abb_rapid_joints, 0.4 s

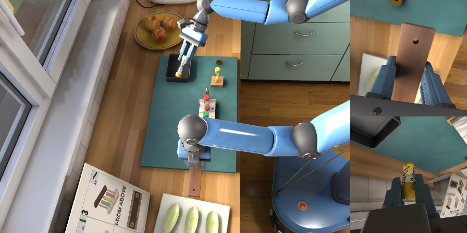R joints -1 40 56 37 -77 115, 728 -80 168, 30 58 -75, -89 46 0, 21. L joints 14 30 83 0 -112 85, 585 340 163, 0 0 -100, -99 -15 0, 37. Torso joints 844. Camera 457 696 1066, 23 -48 -85, -96 -26 -11
T_ROB_R: MoveAbsJ [-0.5,39.7,55.9,36.6,-76.6,115.3], vmax, fine, tool0;
T_ROB_R: g_MoveTo 21.0;
T_ROB_L: MoveAbsJ [13.8,29.5,82.8,-0.1,-112.2,84.6], vmax, fine, tool0;
T_ROB_L: g_MoveTo 37.4;
Set_torso [843.7];

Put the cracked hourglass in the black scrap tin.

T_ROB_R: MoveAbsJ [6.4,40.9,44.6,52.2,-66.5,102.3], vmax, fine, tool0;
T_ROB_R: g_MoveTo 18.2;
T_ROB_L: MoveAbsJ [13.8,29.6,82.7,-0.1,-112.2,84.6], vmax, fine, tool0;
T_ROB_L: g_MoveTo 32.1;
